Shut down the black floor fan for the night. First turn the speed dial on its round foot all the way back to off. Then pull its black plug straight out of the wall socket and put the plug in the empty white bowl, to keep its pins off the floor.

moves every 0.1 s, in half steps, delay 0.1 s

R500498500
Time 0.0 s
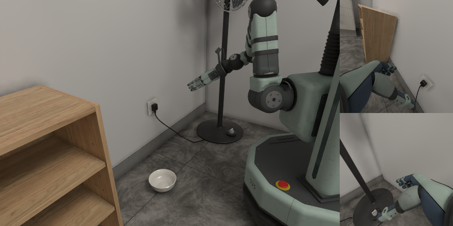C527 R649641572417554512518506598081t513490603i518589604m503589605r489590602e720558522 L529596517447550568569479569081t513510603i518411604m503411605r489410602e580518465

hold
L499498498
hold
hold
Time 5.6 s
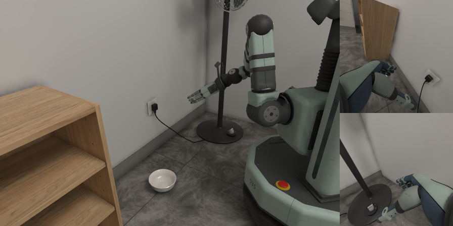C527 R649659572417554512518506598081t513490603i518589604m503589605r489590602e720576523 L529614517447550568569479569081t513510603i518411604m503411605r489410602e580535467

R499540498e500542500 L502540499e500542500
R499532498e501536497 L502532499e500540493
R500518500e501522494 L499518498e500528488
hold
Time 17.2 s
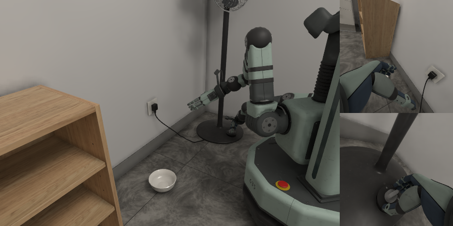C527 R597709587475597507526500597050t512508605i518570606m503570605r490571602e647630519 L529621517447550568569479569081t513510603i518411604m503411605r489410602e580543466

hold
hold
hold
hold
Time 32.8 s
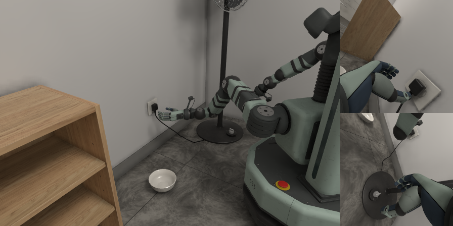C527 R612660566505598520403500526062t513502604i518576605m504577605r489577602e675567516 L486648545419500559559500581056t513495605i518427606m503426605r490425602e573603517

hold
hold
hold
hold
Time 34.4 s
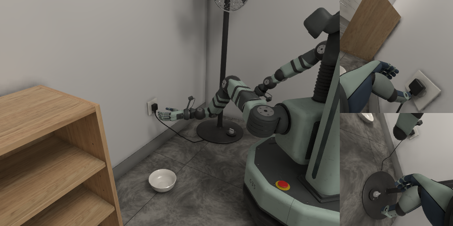C527 R612660566505598520403500526062t513502604i518576605m504577605r489577603e675567516 L486648545419500559559500581056t513495605i518427606m503426605r490425602e573603517

hold
hold
hold
hold
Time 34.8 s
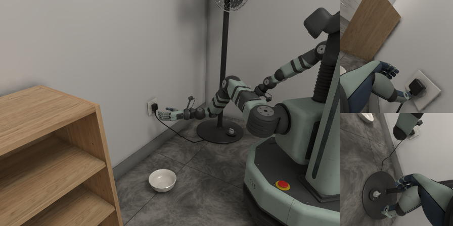C527 R612660566505598520403500526062t513502604i518576605m504577605r489577603e675567516 L486648545419500559559500581056t513495605i518427606m503426605r490425602e573603517

hold
hold
hold
hold
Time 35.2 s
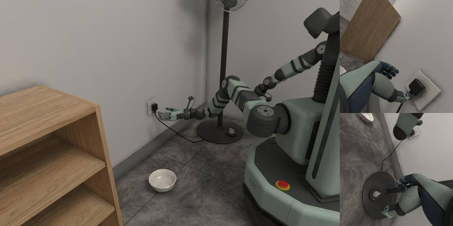C527 R612660566505598520403500526062t513502604i518576605m504577605r489577603e675567516 L486648545419500559559500581056t513495605i518427606m503426605r490425602e573603517

hold
hold
hold
hold
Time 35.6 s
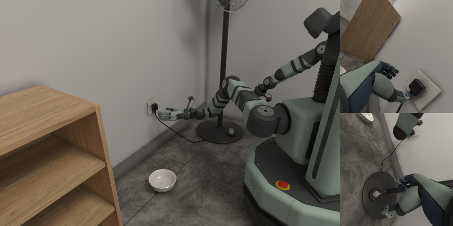C527 R612660566505598520403500526062t513502604i518576605m504577605r489577603e675567516 L486648545419500559559500581056t513495605i518427606m503426605r490425602e573603517

hold
hold
hold
hold
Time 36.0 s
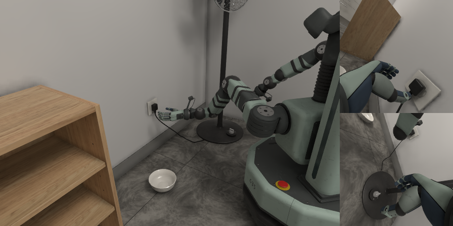C527 R612660566505598520403500526062t513502604i518576605m504577605r489577603e675567516 L486648545419500559559500581056t513495605i518427606m503426605r490425602e573603517

hold
hold
hold
hold
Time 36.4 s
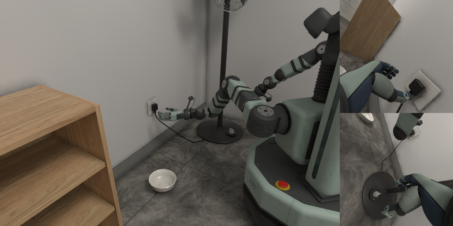C527 R612660566505598520403500526062t513502604i518576605m504577605r489577602e675567516 L486648545419500559559500581056t513495605i518427606m503426605r490425602e573603517

hold
hold
hold
hold
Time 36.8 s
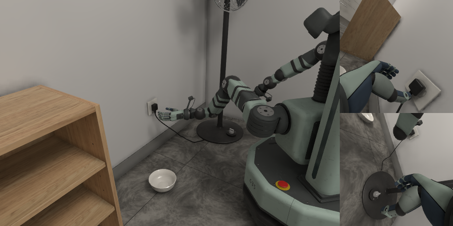C527 R612660566505598520403500526062t513502604i518576605m504577605r489577603e675567516 L486648545419500559559500581056t513495605i518427606m503426605r490425602e573603517

hold
hold
hold
hold
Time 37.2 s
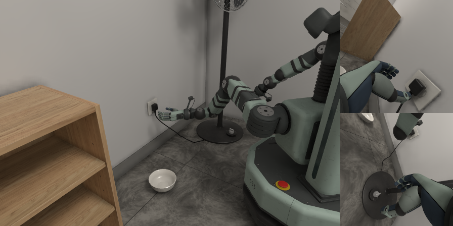C527 R612660566505598520403500526062t513502604i518576605m504577605r489577603e675567516 L486648545419500559559500581056t513495605i518427606m503426605r490425602e573603517

hold
hold
hold
hold
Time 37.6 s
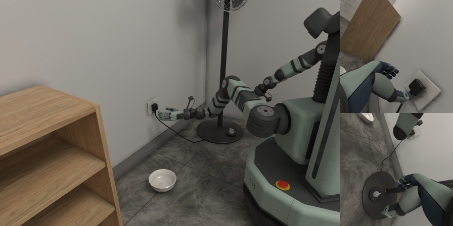C527 R612660566505598520403500526062t513502604i518576605m504577605r489577603e675567516 L486648545419500559559500581056t513495605i518427606m503426605r490425602e573603517

hold
hold
hold
hold
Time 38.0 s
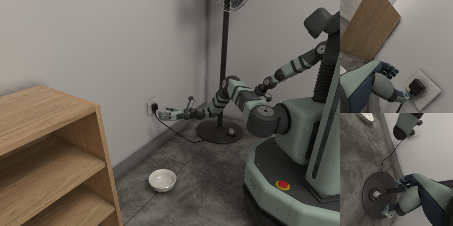C527 R612660566505598520403500526062t513502604i518576605m504577605r489577603e675567516 L486648545419500559559500581056t513495605i518427606m503426605r490425602e573603517

L494496506
L487492513
L476490525
L466490533
L460490535
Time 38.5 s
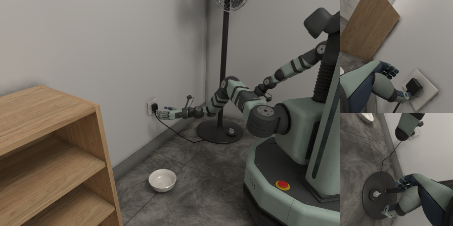C527 R612660566505598520403500526062t513502604i518576605m504577605r489577603e675567516 L483646549419500559559500581056t513495605i518427606m503426605r490425602e571605517

L459492533
L465494527
L472496520
L484496512
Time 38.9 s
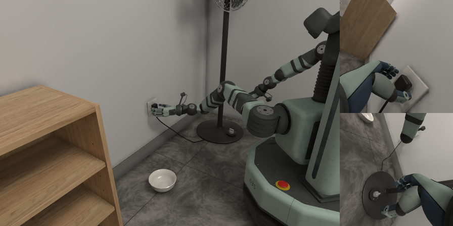C527 R612660566505598520403500526062t513502604i518576605m504577605r489577603e675567516 L474645556419500559559500581056t513495605i518427606m503426605r490425602e566611517

L490498506
hold
hold
hold
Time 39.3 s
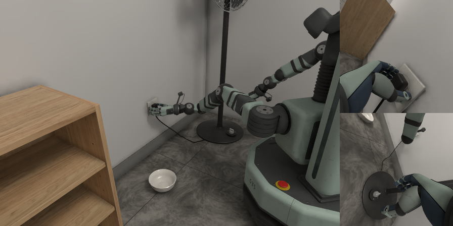C527 R612660566505598520403500526062t513502604i518576605m504577605r489577603e675567516 L472645557419500559559500581056t513495605i518427606m503427605r490425602e565612516

Lt500497500i500503500m500503500r500503500
Lt500496500i500504500m500505500r500505500
Lt500496500i500504500m500505500r500505500
Lt500496500i500504500m500505500r500505500
Lt500496500i500505500m500505500r500505500
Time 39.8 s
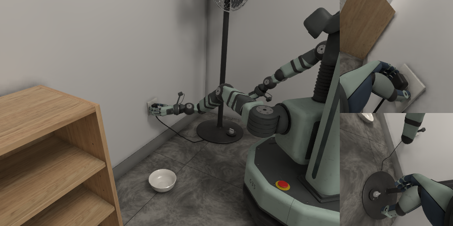C527 R612660566505598520403500526062t513502604i518576605m504577605r489577603e675567516 L473645557419500559559500581047t513491605i518431605m504432605r490431602e565612516

Lt500496500m500505500r500505500
Lt500496500i500505500m500505500r500505500
Lt500496500i500505500m500505500r500505500
Lt500496500i500506500m500505500r500505500
